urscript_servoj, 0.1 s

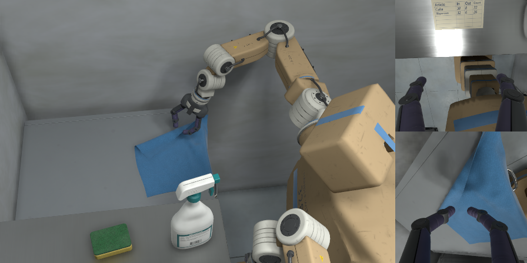R joints 113 92 -113 116 -65 -11 -32, 359 -503 783, 39 1 -92, -75 59 -31, 21, tips 0 -19 146, 0 19 147. L joints 137 22 -86 122 -84 45 -75, 272 148 998, 0 0 -100, 0 -100 0, 126, tips 0 75 146, 0 -74 147. Torso joints 374. Camera 489 524 2074, -11 -61 -78, -99 14 3
servoj([1.9639, 1.6094, -1.9703, 2.0295, -1.1373, -0.1910, -0.5662]) # right
rq_move(212) # right
set_thumb([0.000, -0.019, 0.146]) # right
set_index([0.000, 0.019, 0.147]) # right
servoj([2.3951, 0.3792, -1.4964, 2.1344, -1.4585, 0.7798, -1.3128]) # left
rq_move(0) # left
set_thumb([0.000, 0.075, 0.146]) # left
set_index([0.000, -0.074, 0.147]) # left
set_torso([0.374])

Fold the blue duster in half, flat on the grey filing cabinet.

servoj([1.9220, 1.4270, -1.9817, 1.9150, -1.1153, -0.1256, -0.3481]) # right
rq_move(211) # right
set_thumb([0.000, -0.020, 0.146]) # right
servoj([2.3949, 0.3795, -1.4957, 2.1349, -1.4581, 0.7808, -1.3124]) # left
